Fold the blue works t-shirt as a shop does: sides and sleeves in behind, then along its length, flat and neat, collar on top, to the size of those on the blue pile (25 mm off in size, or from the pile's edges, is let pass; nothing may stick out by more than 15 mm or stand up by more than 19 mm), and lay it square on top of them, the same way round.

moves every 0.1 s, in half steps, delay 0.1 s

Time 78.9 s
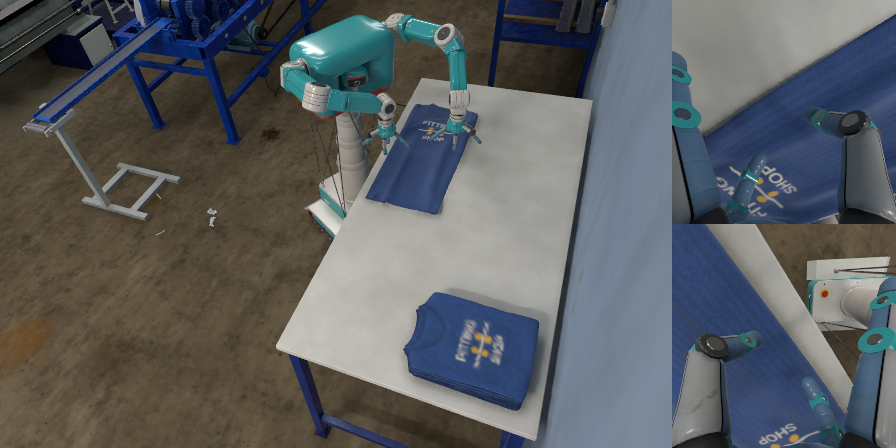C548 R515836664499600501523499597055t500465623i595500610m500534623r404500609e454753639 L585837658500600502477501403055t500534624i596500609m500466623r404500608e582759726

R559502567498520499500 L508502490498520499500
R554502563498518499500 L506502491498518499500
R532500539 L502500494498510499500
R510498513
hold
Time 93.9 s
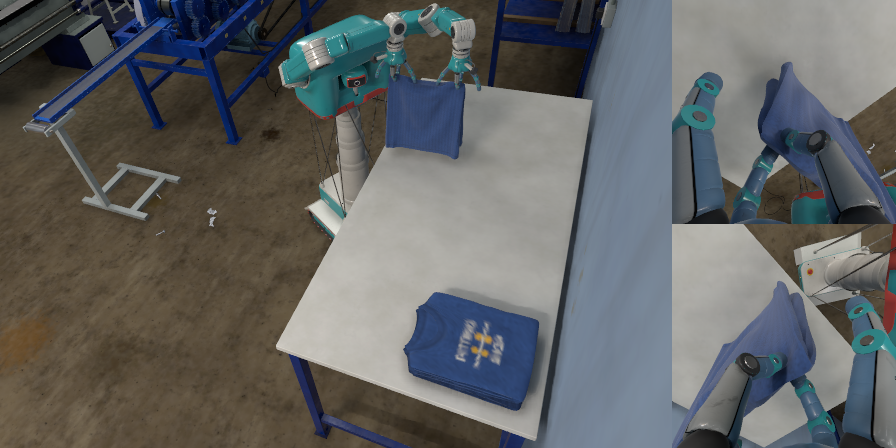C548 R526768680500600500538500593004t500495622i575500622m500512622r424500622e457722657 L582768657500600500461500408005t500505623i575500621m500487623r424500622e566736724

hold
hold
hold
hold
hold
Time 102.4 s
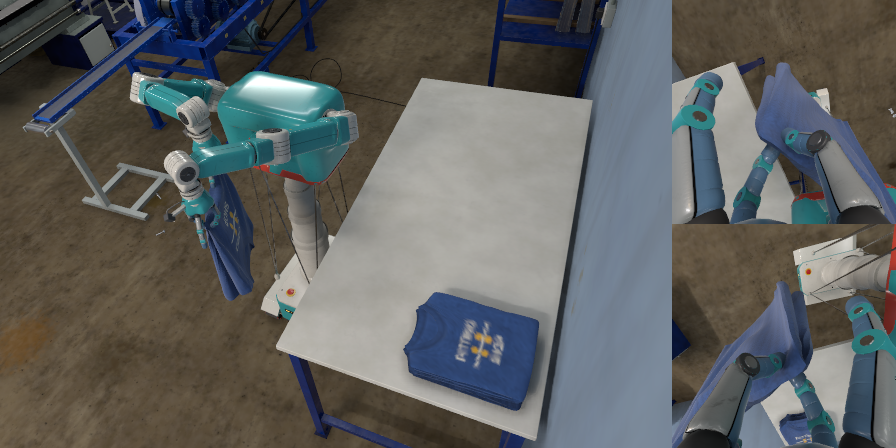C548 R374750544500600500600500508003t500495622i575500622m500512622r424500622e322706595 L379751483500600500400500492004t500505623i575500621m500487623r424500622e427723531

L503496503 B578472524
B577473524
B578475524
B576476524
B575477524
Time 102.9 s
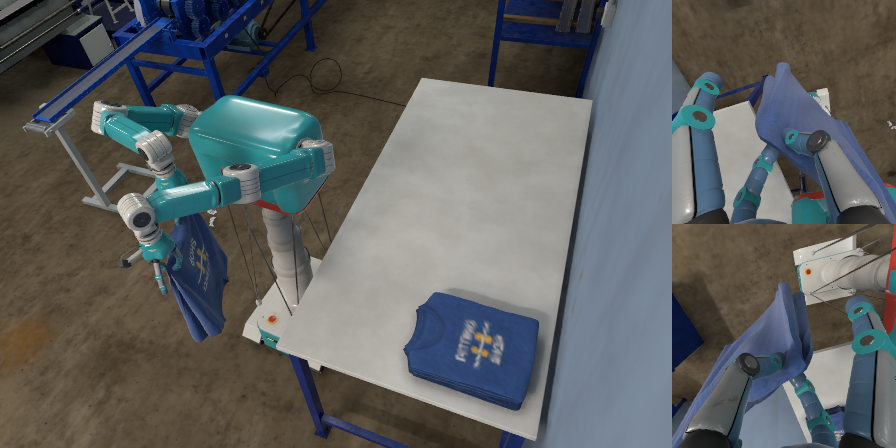C548 R354750508500600500600500508003t500495622i575500622m500512622r424500622e303706558 L359750446500600500400500492004t500505623i575500621m500487623r424500622e409722493

B573479524
R504496502 B572480524
B570481524
B568482524
B566483524
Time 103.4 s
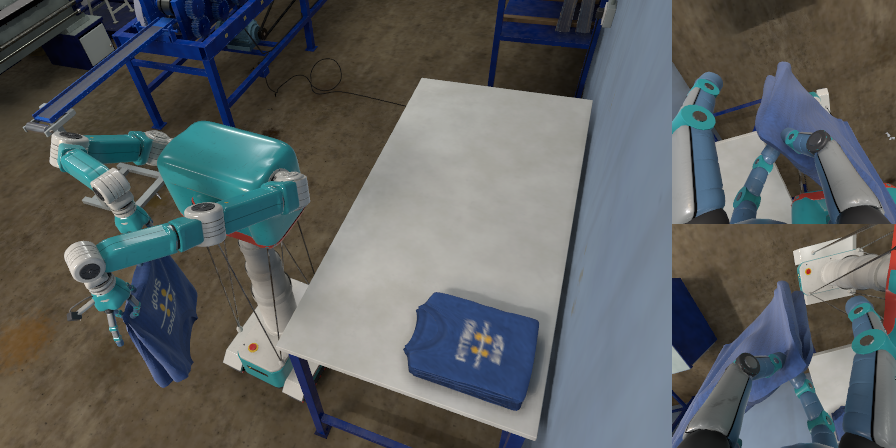C548 R336750473500600500600500508003t500495622i575500622m500512622r424500622e285706524 L341750412500600500400500492004t500505623i575500621m500487623r424500622e390722459

B564484524
B561486524
B558487524
R502496505 B555488524
B552488524
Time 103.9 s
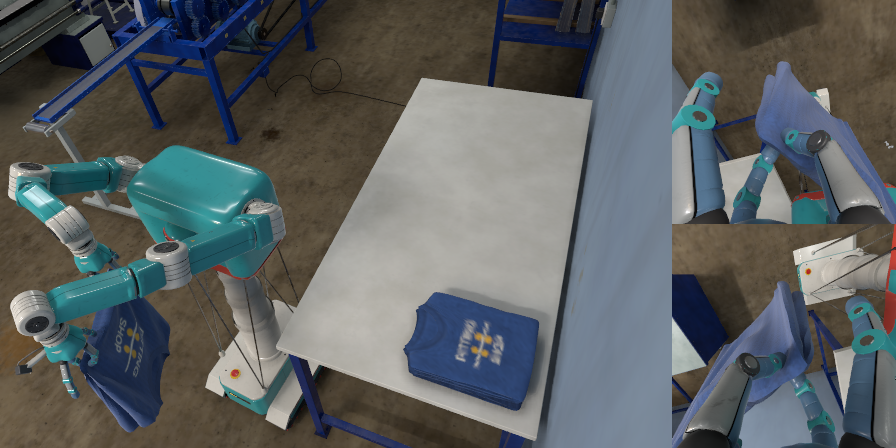C548 R320750443500600500600500508003t500495622i575500622m500512622r424500622e269706494 L325750382500600500400500492004t500505623i575500621m500487623r424500622e374722429

L503496503 B550489524
B546490524
B542491524
B539491524
B535492524
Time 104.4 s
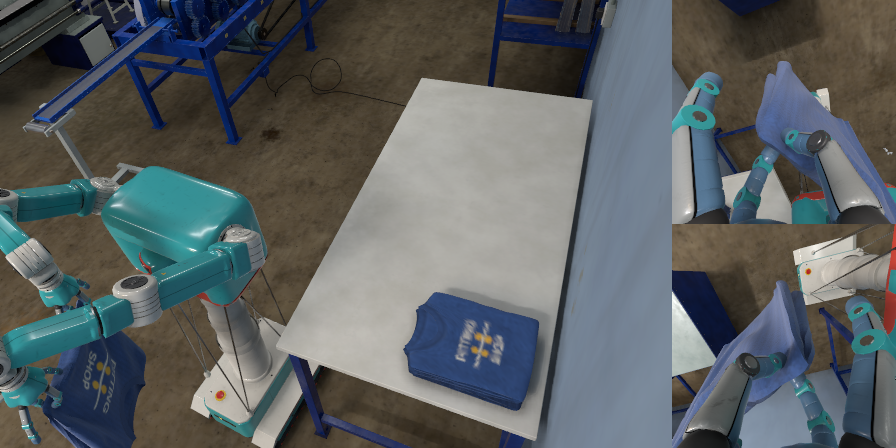C548 R308750420500600500600500508003t500495622i575500622m500512622r424500622e257706471 L313751359500600500400500492004t500505623i575500621m500487623r424500622e362722406

B532493524
B528493524
B524493524
B520494524
B516494524
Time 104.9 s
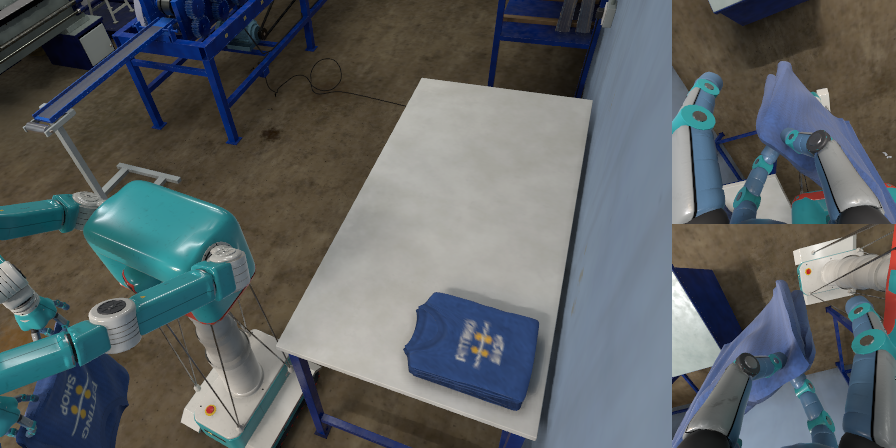C548 R300750406500600500600500508003t500495622i575500622m500512622r424500622e249706457 L305751344500600500400500492004t500505623i575500621m500487623r424500622e355722391

B512495517
B507495513
hold
hold
hold
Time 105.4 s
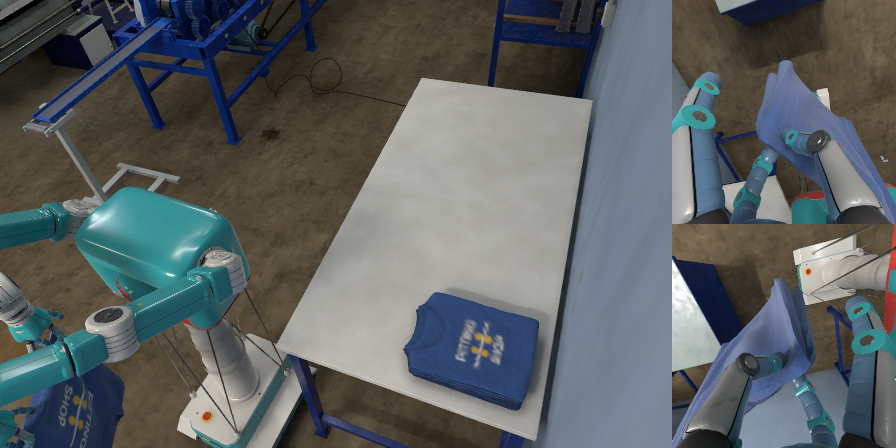C548 R301750400500600500599500512003t500495622i575500622m500512622r424500622e247706448 L308750339500600500401500488004t500505623i575500621m500487623r424500622e356722387

hold
hold
B500500500
hold
hold
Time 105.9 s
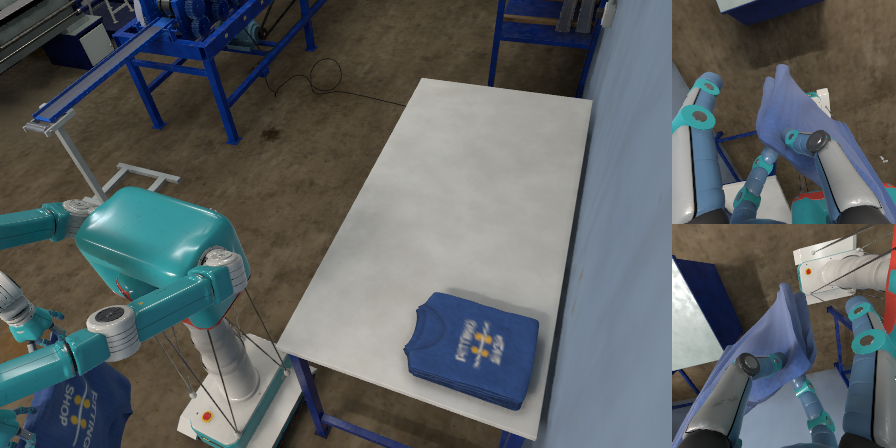C548 R301750400500600500599500513003t500495622i575500622m500512622r424500622e247706448 L309750339500600500401500488004t500505623i575500621m500487623r424500622e356722388

hold
hold
hold
hold
hold
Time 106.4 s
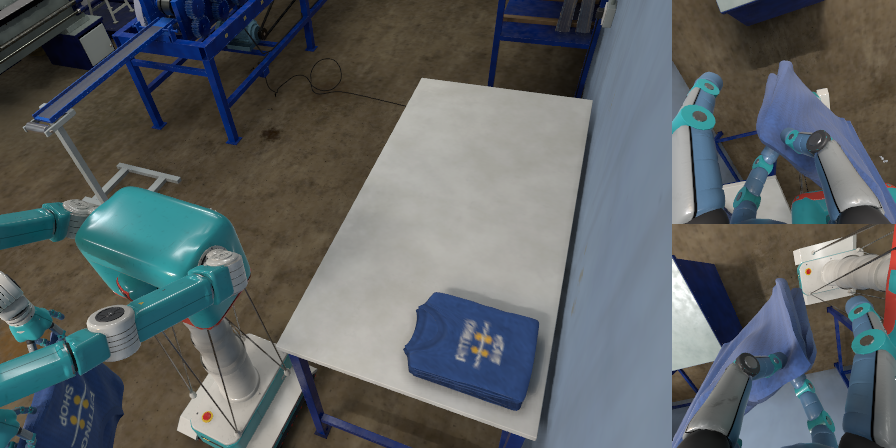C548 R301750400500600500599500513003t500495622i575500622m500512622r424500622e247706448 L309750339500600500401500488004t500505623i575500621m500487623r424500622e356722388

hold
hold
hold
hold
hold
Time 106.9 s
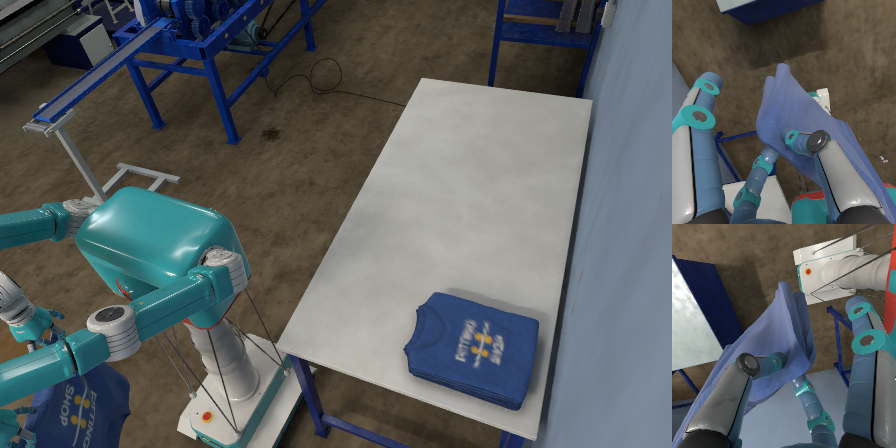C548 R301750400500600500599500513003t500495622i575500622m500512622r424500622e247706448 L309750339500600500401500488004t500505623i575500621m500487623r424500622e356722388

hold
hold
hold
hold
hold
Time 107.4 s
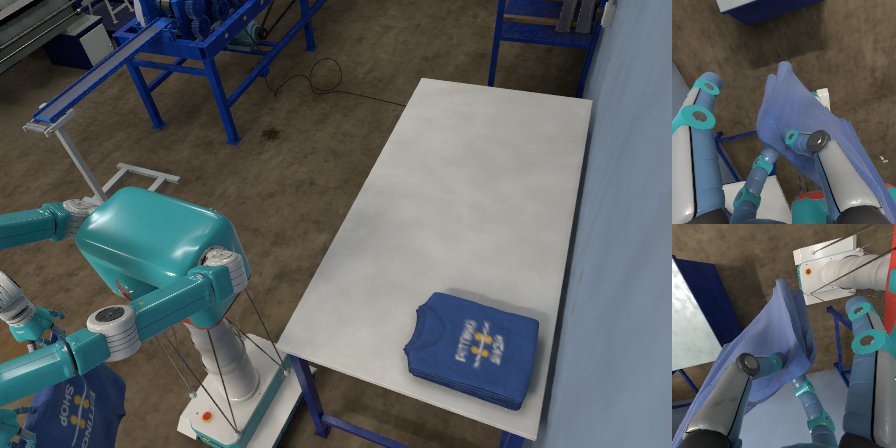C548 R301750400500600500599500513003t500495622i575500622m500512622r424500622e247706448 L309750339500600500401500488004t500505623i575500621m500487623r424500622e356722388

hold
hold
hold
hold
hold
R512496498498500499500 L512496496
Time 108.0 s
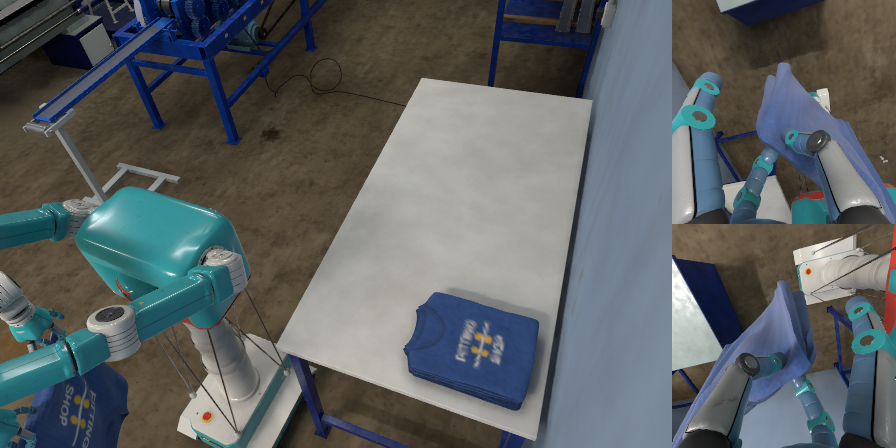C548 R301750400500600500599500513003t500495622i575500622m500512622r424500622e247706448 L309750339500600500401500488004t500505623i575500621m500487623r424500622e356722388

R522496494497500497500 L523494492
R528496490495500496500 L528494490
R528496490495500496500 L528496490497500501500
R525496491495500496500 L525496491
R525494491494500498500 L527494492
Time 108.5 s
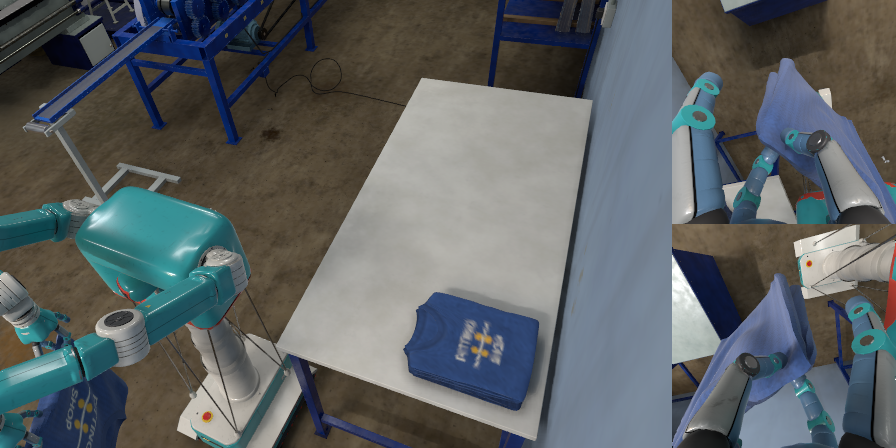C548 R306750397503600497599498513003t500495622i575500622m500512622r424500622e250706447 L314750336500600499401500488004t500505623i575500621m500487623r424500622e364721383

R527496492494500498500 L525496491498500499500
R525496491495500496500 L526496489
R525496491495500496500 L526496489
R526496489495500496500 L525496491
R526496489495500496500 L528494490498500499500
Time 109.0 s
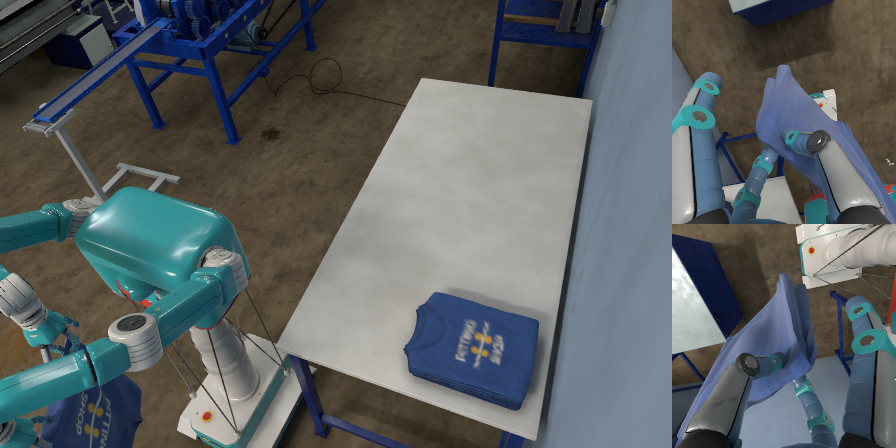C548 R313750394506600493599495513003t500495622i575500622m500512622r424500622e255706445 L320750333500600498401500488004t500505623i575500621m500487623r424500622e371720380

R525496491495498496500 L528494490
R525494493495498496500 L525496491
R525494491495500496500 L525496491
R525496491495500496500 L525494491
R525496491494500498500 L527494492497500501500
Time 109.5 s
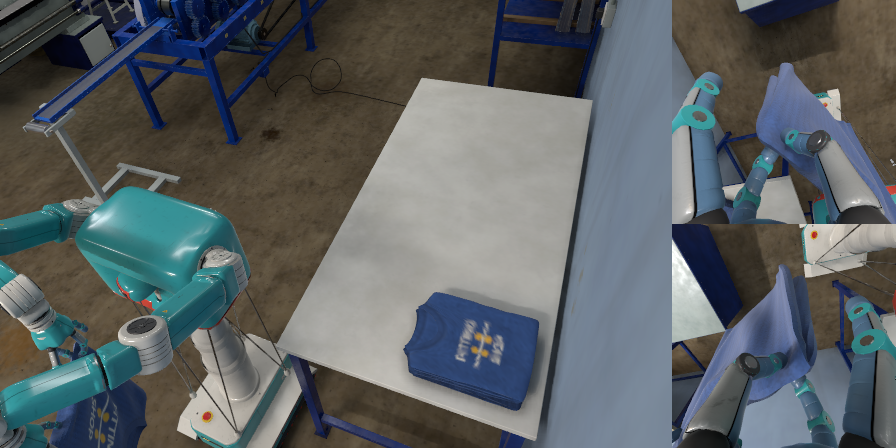C548 R320749391510599489599492514003t500495622i575500622m500512622r424500622e259707443 L328750330501600498401500488004t500505623i575500621m500487623r424500622e377719378

R525496491493500497500 L525496491
R525496491493500495500 L526496489498498499500
R525496491495500496500 L526496489
R525496491495500496500 L526494489
R525494491495500496500 L528494490
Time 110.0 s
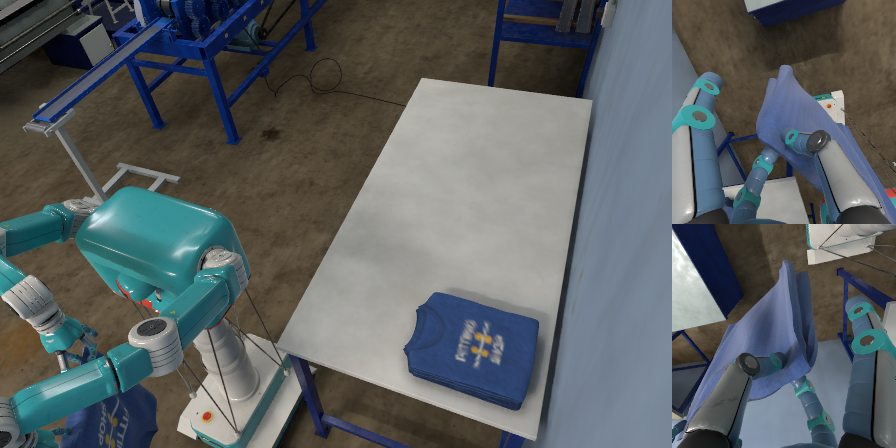C548 R327749387513598484598489515003t500495622i575500622m500512622r424500622e264707441 L334749326501600496401500487004t500505623i575500621m500487623r424500622e383719376

R525496491495500496500 L527494492498500499500
R525496491495500496500 L525496491
R523496492494500498500 L523496490
R515496495 L515496495
hold
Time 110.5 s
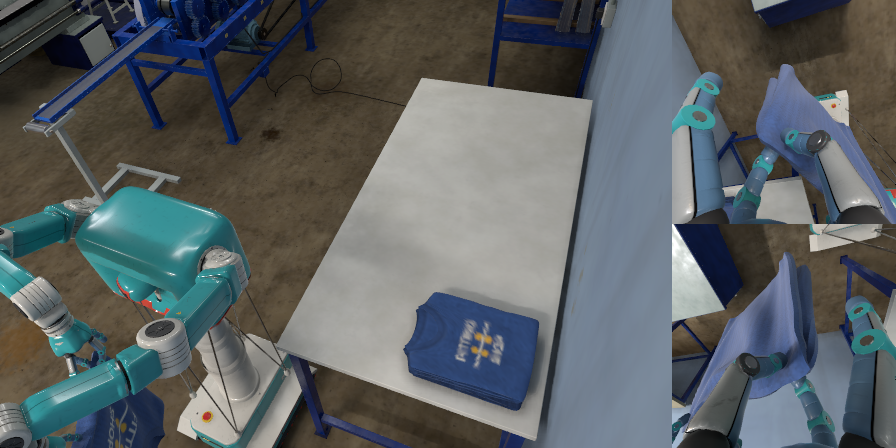C548 R333749384516597480598487516003t500495622i575500622m500512622r424500622e269708440 L341749323501600496401500487004t500505623i575500621m500487623r424500622e388719375

hold
hold
hold
hold
hold
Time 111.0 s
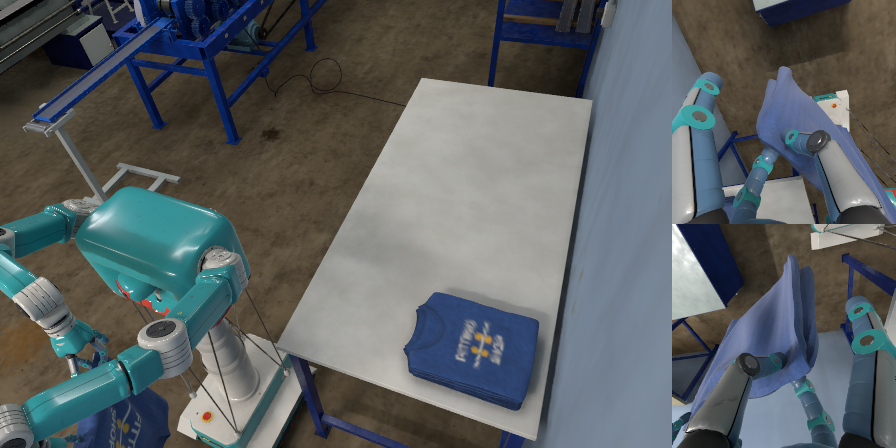C548 R334749384516596479598487516003t500495622i575500622m500512622r424500622e269708440 L342749323501600496401500487004t500505623i575500621m500487623r424500622e388719375

hold
hold
hold
B504500500
B514500500
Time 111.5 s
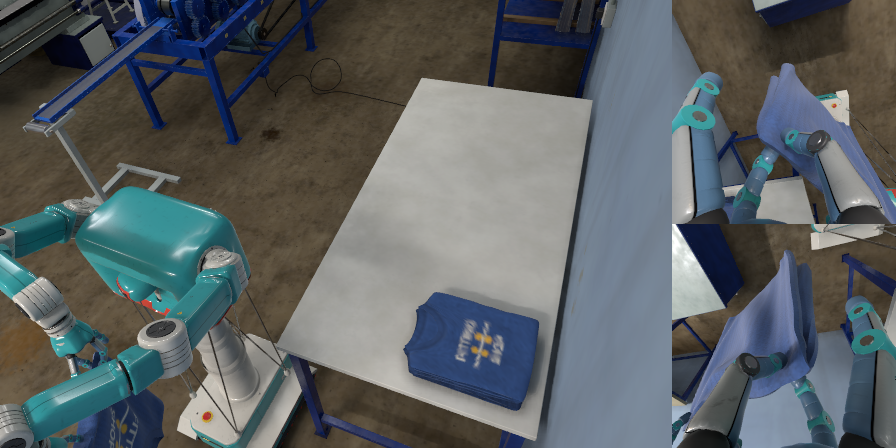C548 R334749384516596479598487516003t500495622i575500622m500512622r424500622e269708440 L342749323501600496401500487004t500505623i575500621m500487623r424500622e388719375

B528500500
L497500492500500500500 B540500500
B550500501
B555500501
B556500502
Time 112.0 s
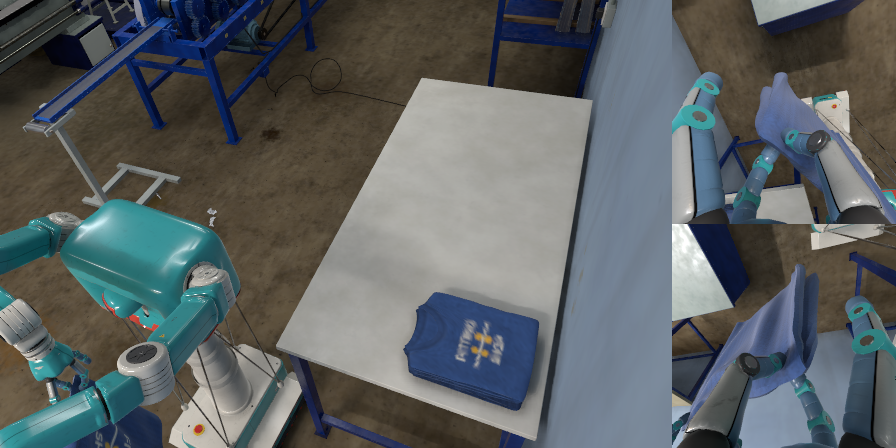C548 R326749368516596479598487515003t500495622i575500622m500512622r424500622e261708425 L334749307501600495401500487004t500505623i575500621m500487623r424500622e380719359

B551500502
B544501502
B531501502
R505494509500500500500 L505494509 B516501500
B506501500
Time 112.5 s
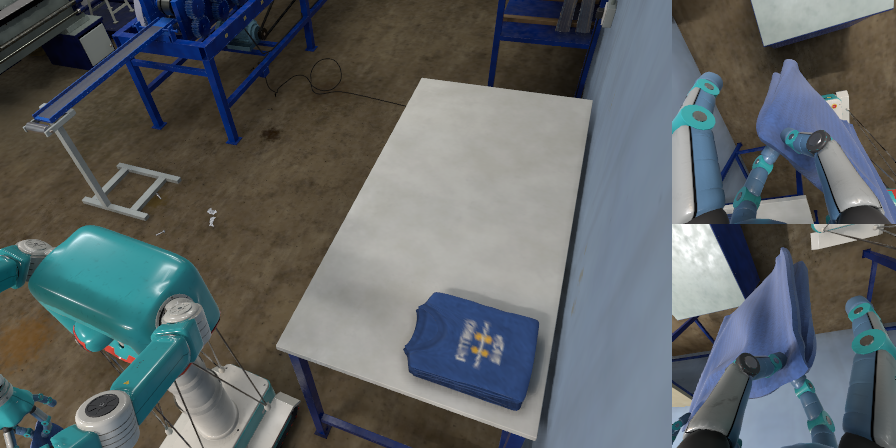C548 R315749345517597480598486516003t500495622i575500622m500512622r424500622e251708402 L323749284501600496401501487004t500505623i575500621m500487623r424500622e370719338

B504501504
B506501510
B508501517
B510502523
R504496506 B513503526
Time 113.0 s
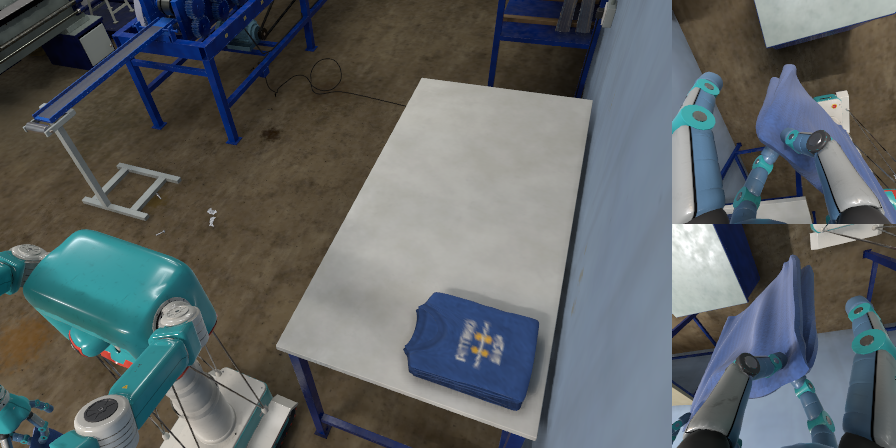C548 R316749342517597481597486518003t500495622i575500622m500512622r424500622e250708397 L326749281501600495401500484004t500505623i575500621m500487623r424500622e371719335

B516504527
L501498498 B519505529
B522506533
B524507534
R503496503 B526509531
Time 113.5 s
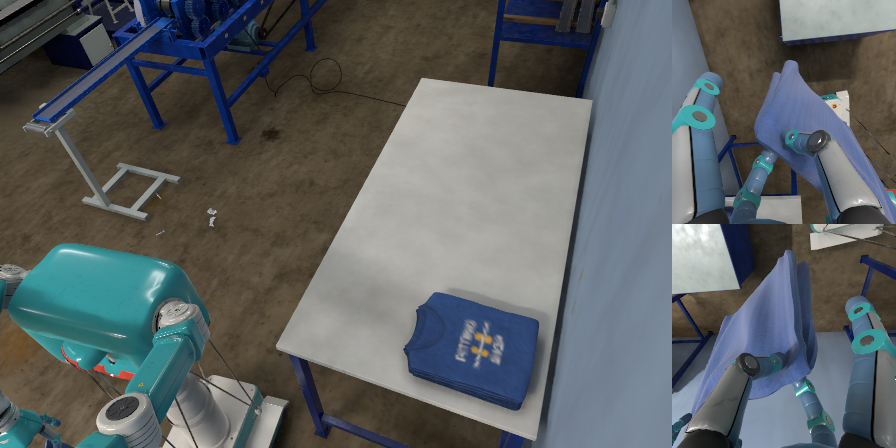C548 R327749334520597483593486533003t500495622i575500622m500512622r424500622e253708378 L346749276502600495405500469004t500505623i575500621m500487623r424500622e383719336

B529511531
B531512536
B534514541
R503496503500498500500 B536516543
R502496501 L502498501 B538518546
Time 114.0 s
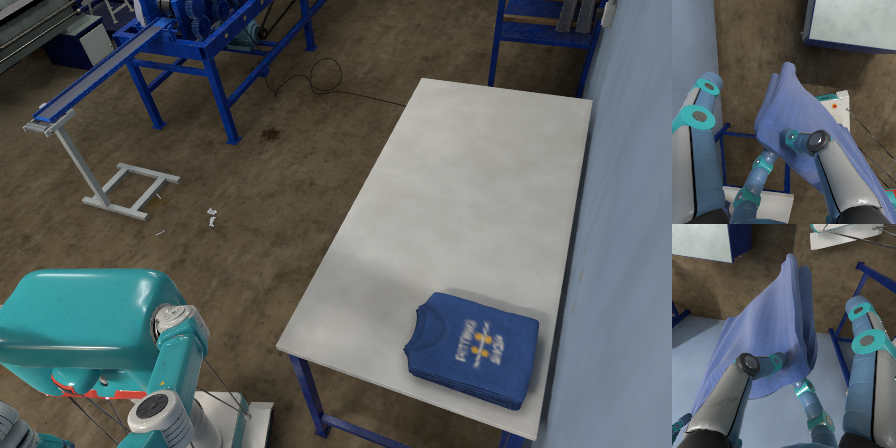C548 R343749323523597488584486552003t500495622i575500622m500512622r424500622e262708350 L375749270503600496414500450004t500505623i575500621m500487623r424500622e397719336

B541519550
B543521552
B545523555
B547525557
B547527559
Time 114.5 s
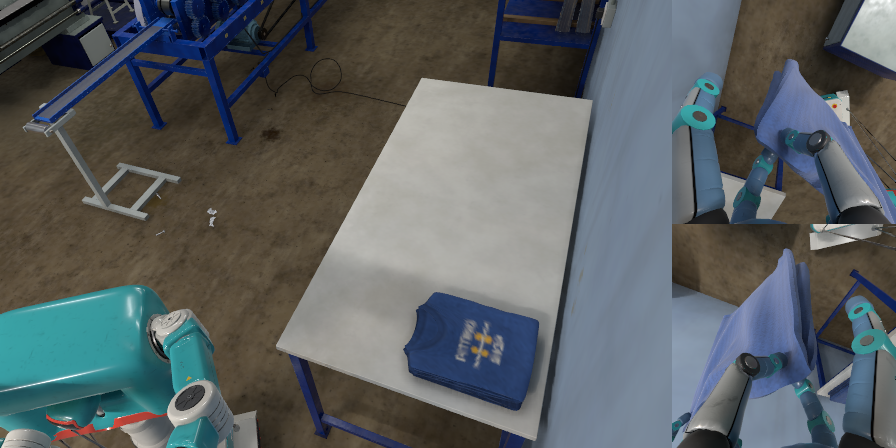C548 R366749314526597495567486573003t500495622i575500622m500512622r424500622e281708317 L411749271504600497430500428004t500505623i575500621m500487623r424500622e415719340

B548529561
B549532560
L502496501 B550534561
B549536564
L501496503 B549538564
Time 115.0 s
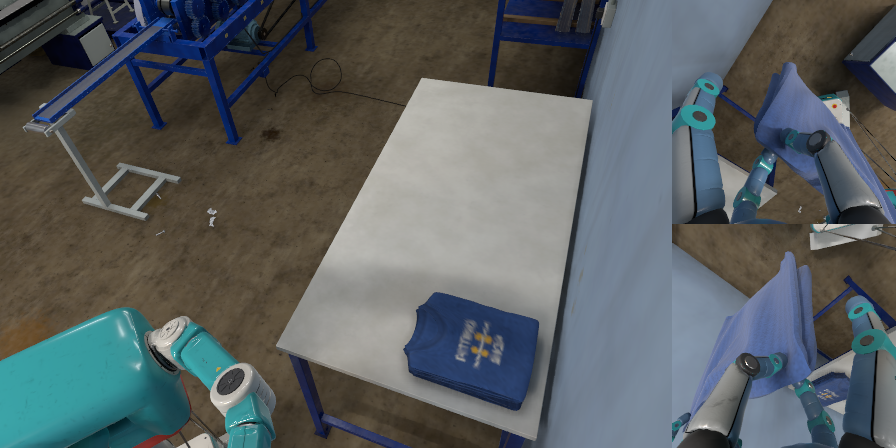C548 R395749308526597503541486590003t500495622i575500622m500512622r424500622e313708286 L451749281505600498455500411004t500505623i575500621m500487623r424500622e433719349

R500496504 B548541561
B548543560
B547545560
B546547559
B544550558
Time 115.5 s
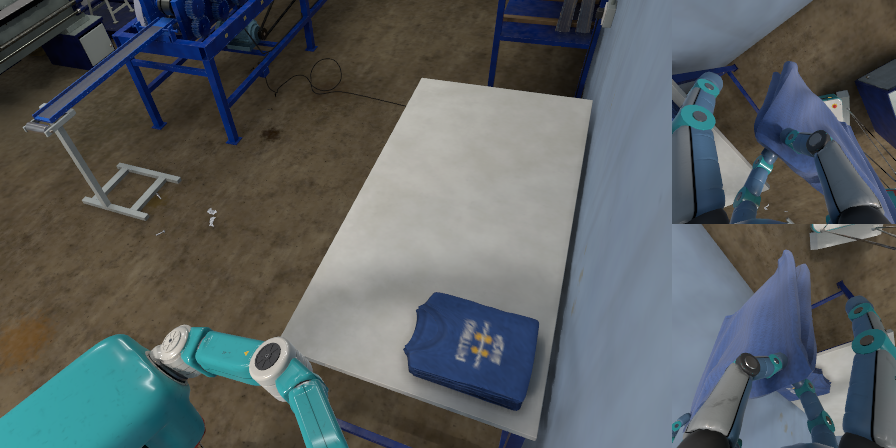C548 R426749312524597511511486598003t500495622i575500622m500512622r424500622e355708265 L487749303505600499486500401004t500505623i575500621m500487623r424500622e449719362

B543552556
B542555553
B541557552
B539559550
B537561546
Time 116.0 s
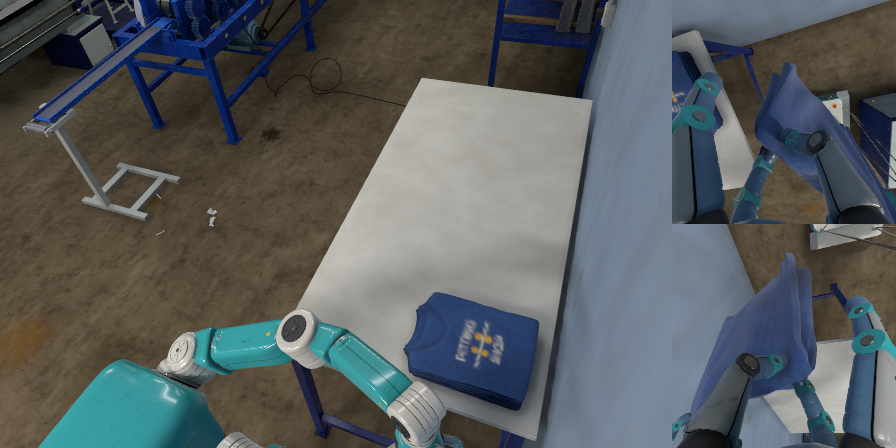C548 R453749323520597517482486597003t500495622i575500622m500512622r424500622e398708257 L514749333505600501515500401004t500505623i575500621m500487623r424500622e460719378

R499496502 B535563542
L497496501 B533565540
B531567536
B531569531
B531571527
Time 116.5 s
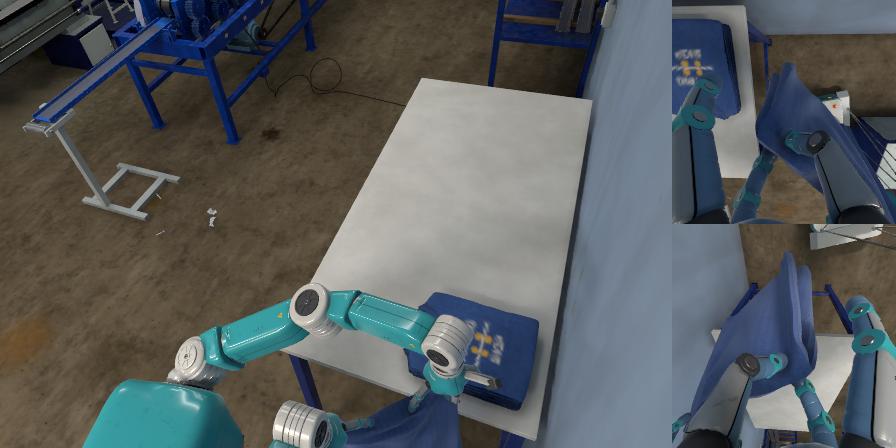C548 R471749338515597522458486590003t500495622i575500622m500512622r424500622e434708261 L528749362504600502539500408004t500505623i575500621m500487623r424500622e465719393

B531572523
B530573520
L500496500 B528574516
B525575511
B522577505
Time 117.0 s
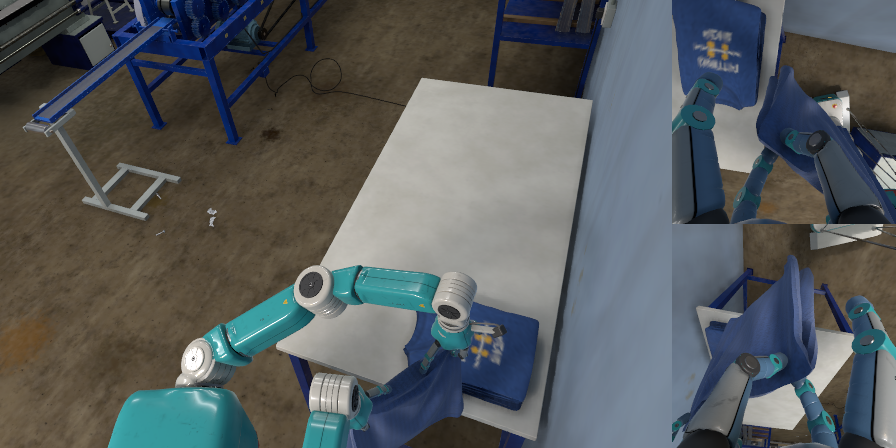C548 R482749351511597524444486582003t500495622i575500622m500512622r424500622e458708269 L534749384504600503554500416004t500505623i575500621m500487623r424500622e466719404

B519577501
B516578495
B512579491
B509580486
L494496498
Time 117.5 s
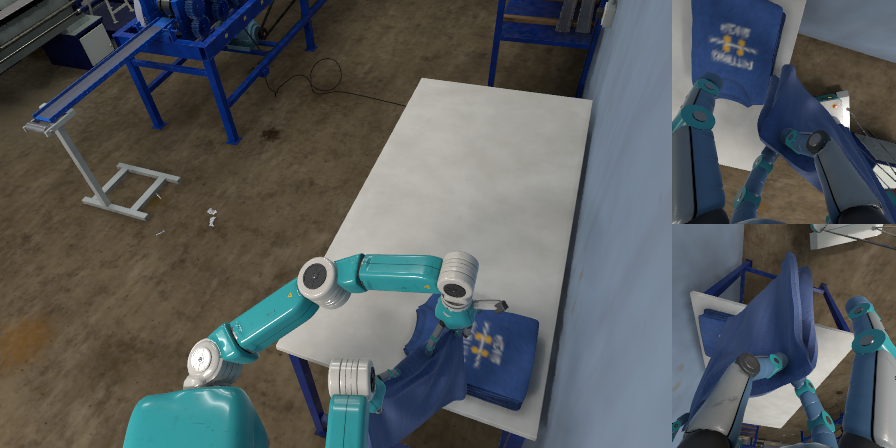C548 R487749357509597524437486577003t500495622i575500622m500512622r424500622e470708273 L537749395504600503560500420004t500505623i575500621m500487623r424500622e467719409

hold
hold
hold
L494494510
hold
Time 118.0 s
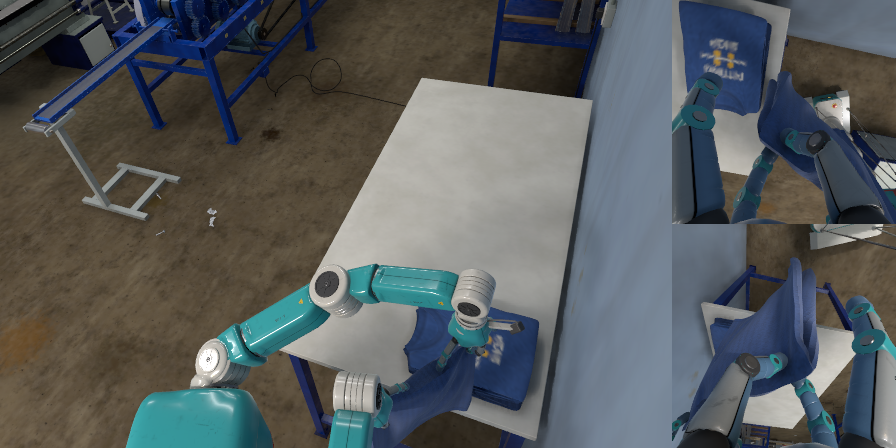C548 R490749351510596524443486581003t500495622i575500622m500512622r424500622e467708269 L541749385504600503555501416004t500505623i575500621m500487623r424500622e473719404

hold
hold
R500496494 L500496494
hold
L493492508 B502499514
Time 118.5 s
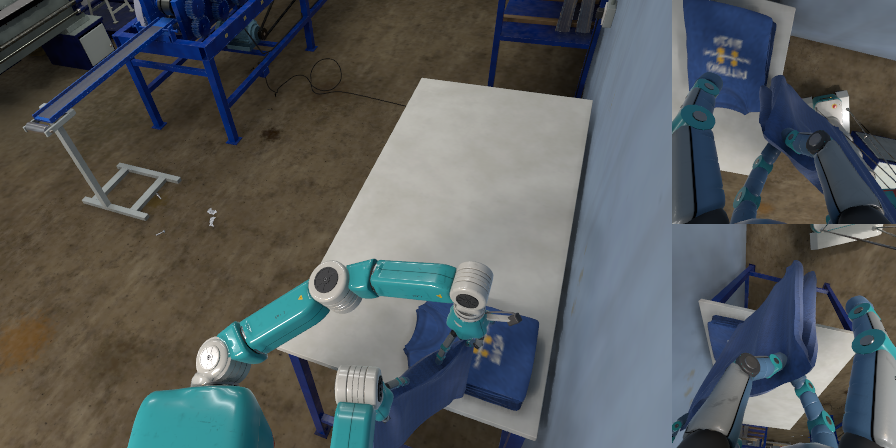C548 R491749351511597524443486581003t500495622i575500622m500512622r424500622e467708269 L543749385504600503554500416004t500505623i575500621m500487623r424500622e475719404

R495498513498498499500 L491498518498498499500
L500504511
R498494499 L494496498500500500500
R494492493 L497492492
R499496493502502501500 L503496488500502500500
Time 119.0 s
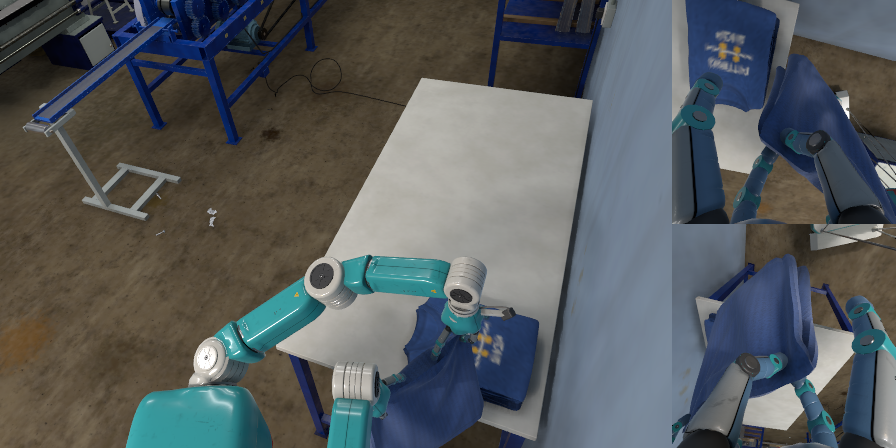C548 R489749355510597524440487579003t500495622i575500622m500512622r424500622e468708272 L539749391504600503557500418004t500505623i575500621m500487623r424500622e471719408

R502498494 L506498491
R502498496
L496494498
hold
hold
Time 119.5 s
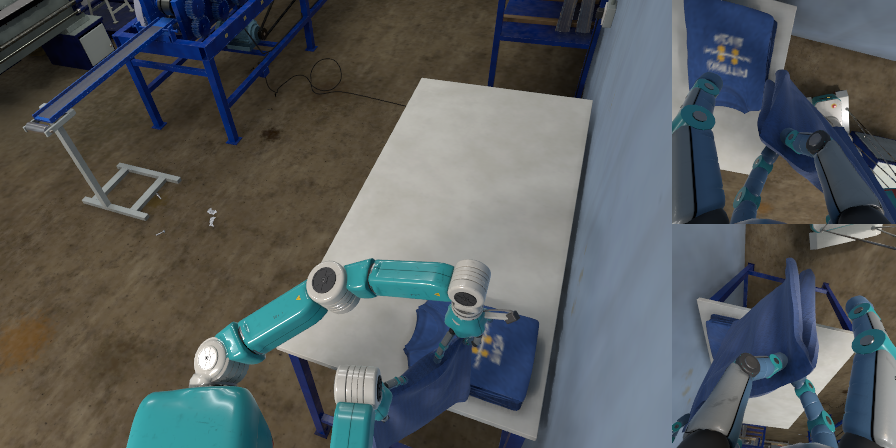C548 R490749354510597524441486580003t500495622i575500622m500512622r424500622e469708270 L541749389504600502557500418004t500505623i575500621m500487623r424500622e473719406

hold
hold
hold
R495496502 L495496502
hold
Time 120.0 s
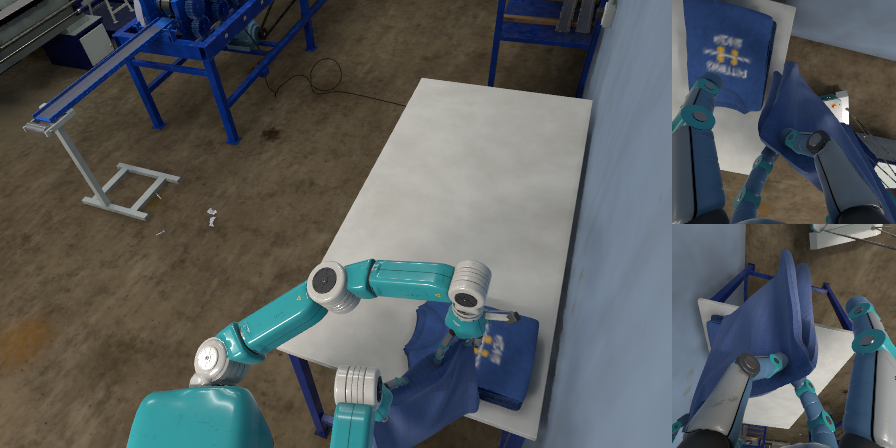C548 R490749353510597524442486580003t500495622i575500622m500512622r424500622e469708270 L541749388504600502556500417004t500505623i575500621m500487623r424500622e473719405

hold
hold
L497496501
hold
R497498501
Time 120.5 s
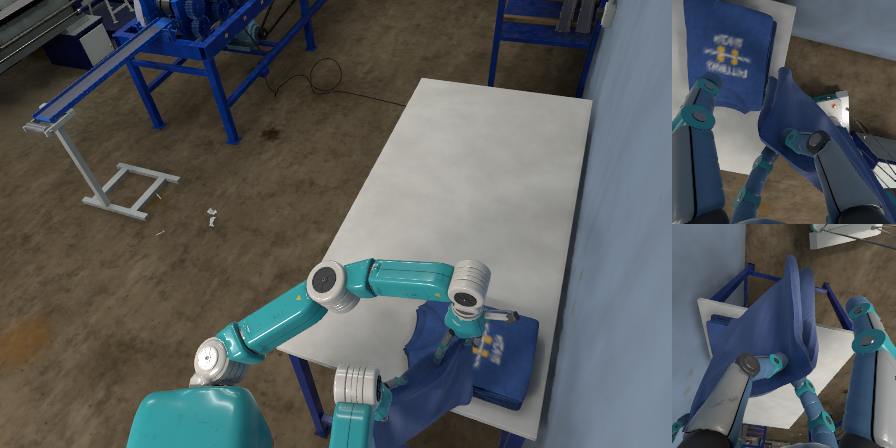C548 R490749353510597524442486580003t500495622i575500622m500512622r424500622e469708271 L541749389504600502556500417004t500505623i575500621m500487623r424500622e473719406

hold
hold
hold
hold
hold
